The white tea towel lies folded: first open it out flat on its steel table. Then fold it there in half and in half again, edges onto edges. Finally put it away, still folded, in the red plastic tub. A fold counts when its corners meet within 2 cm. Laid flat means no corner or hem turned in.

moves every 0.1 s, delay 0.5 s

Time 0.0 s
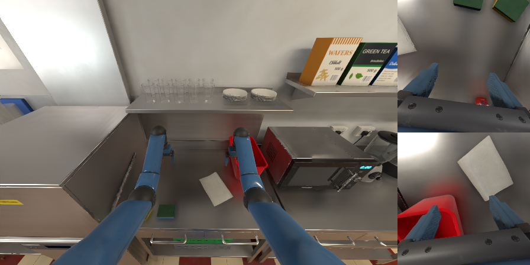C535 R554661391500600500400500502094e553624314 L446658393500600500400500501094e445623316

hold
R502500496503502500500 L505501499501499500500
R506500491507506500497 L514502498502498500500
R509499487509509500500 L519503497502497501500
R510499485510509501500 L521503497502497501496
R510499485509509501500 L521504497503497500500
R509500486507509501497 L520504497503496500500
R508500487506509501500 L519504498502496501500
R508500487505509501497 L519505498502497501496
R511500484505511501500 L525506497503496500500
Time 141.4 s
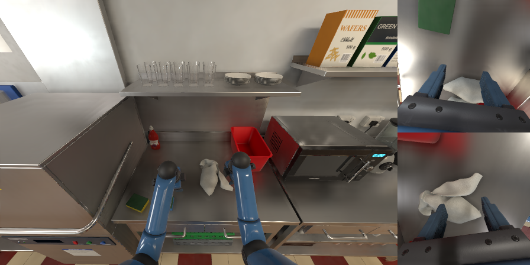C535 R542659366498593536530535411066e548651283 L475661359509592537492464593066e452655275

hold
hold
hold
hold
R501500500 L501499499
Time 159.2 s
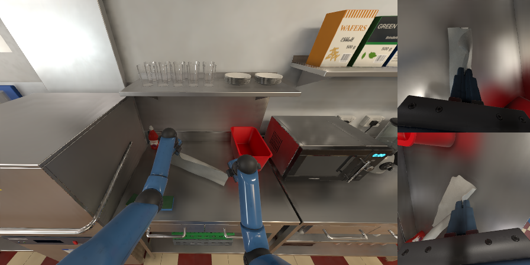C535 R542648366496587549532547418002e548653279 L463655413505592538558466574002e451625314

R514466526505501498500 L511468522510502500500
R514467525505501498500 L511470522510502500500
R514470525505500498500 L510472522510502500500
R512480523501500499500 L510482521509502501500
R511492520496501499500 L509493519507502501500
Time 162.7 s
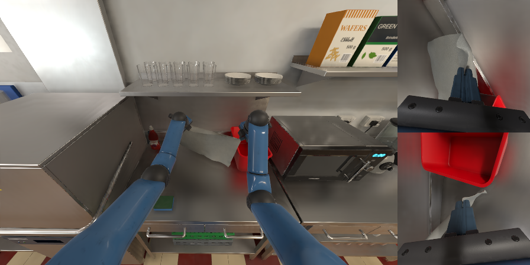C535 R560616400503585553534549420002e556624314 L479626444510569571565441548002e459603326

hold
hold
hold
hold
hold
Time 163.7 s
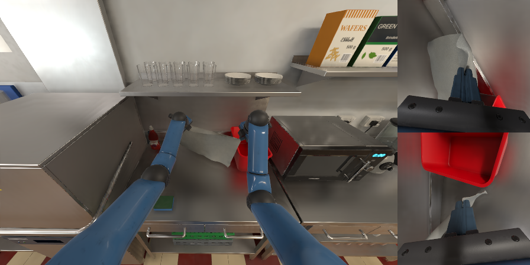C535 R560616400503585553534549420002e556624314 L479626444510569571565441548002e459603326

R493521481 L489528474490499501500
R493526476499500501500 L488527472490499501500
R492529474 L488526471490500502500
R491530472498500500500 L488523473490500502500
R490529471497500501500 L488521475490500501500
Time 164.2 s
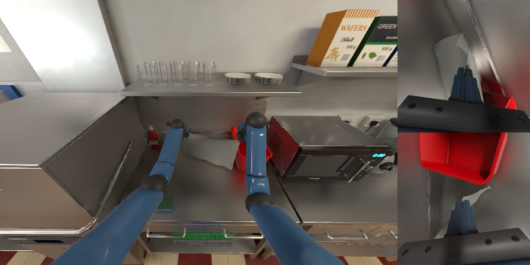C535 R558619399502585553534549420002e555626313 L475639435509576564563446556002e457613322

R489529471496500501500 L489519476491500501500
R489530470495500501500 L490518477492500502500
R490529470495500501500 L491517478492500502500
R489529470496499501500 L491517478492500501500
R489529470496499501500 L491517478492500501500
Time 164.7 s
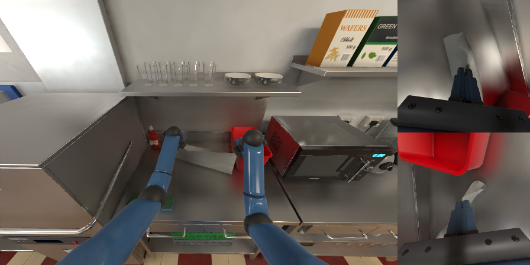C535 R553634385501586551533548419002e552639301 L469652421507587549564458564002e455622316

R489528470496500501500 L491517477492501502500
R489528471496500501500 L491515479492501502500
R489528471495500501500 L491515479492500502500
R490527473494500500500 L492514480491500502500
R490526474494500500500 L493512482490500503500
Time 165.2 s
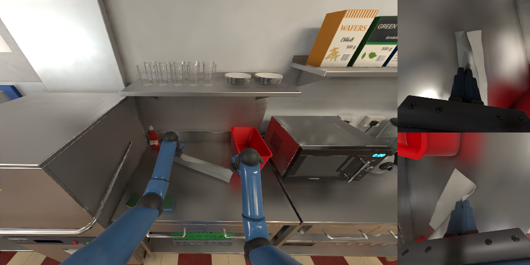C535 R547650369498589545533543416002e550650285 L464662409506593536565469569002e452628312

R490525475493500500500 L493510483490500504500
R491524475493500500500 L494509483490500505500
R491524475493499500500 L494508483490500505500
R490524475493499500500 L494508484491500504500
R490524476492500500500 L493508484491500504500
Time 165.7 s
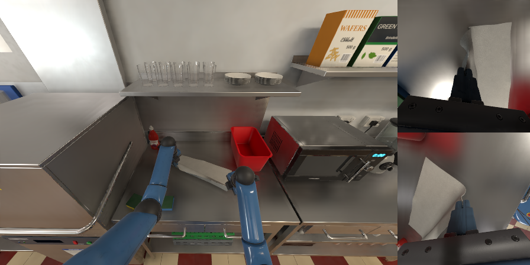C535 R540666354497593537532536412002e549657269 L460670398502598521567483573002e451632309

R491523476492500500500 L493509483490500504500
R491522477493500500500 L494508485491500504500
R494513486 L497505491494500503500
R498504496499500500500
hold
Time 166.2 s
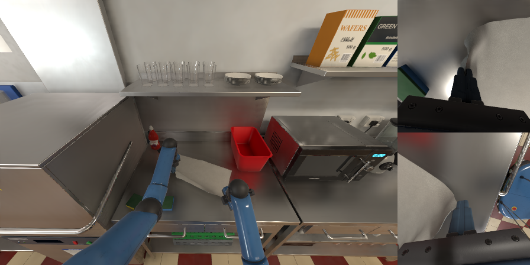C535 R535679340497597524533524409000e549660257 L456675389494600503567502574002e451632309

R500500500
hold
R499496500501502501500
R496488503503507505500
R493482506504512509510
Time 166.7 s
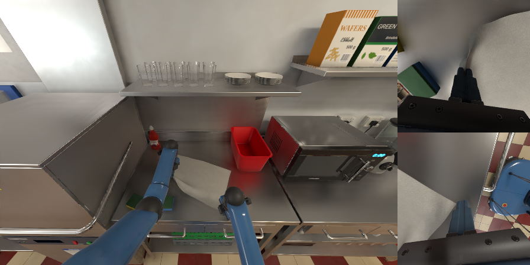C535 R532687332497599516533517407000e549661251 L454678384489599492567513573002e452631310

R490482508503514511500
R486484509501515511524
R483486510500515511500
R482488511499514511540
R481489512499514512500
R481489512499514512527 L500500499
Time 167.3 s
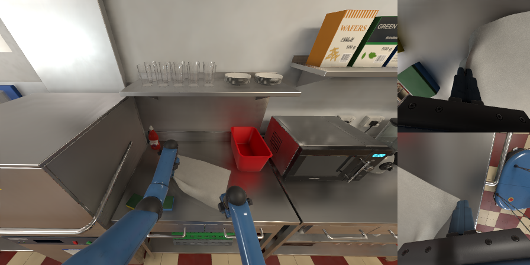C535 R530683334492597521522522405000e549661251 L454678384489599492567513573002e452631310

R482488511498514511500
R482488511498514511516
R481488512499514512500
R484490510499512510500
R492495505500506506500
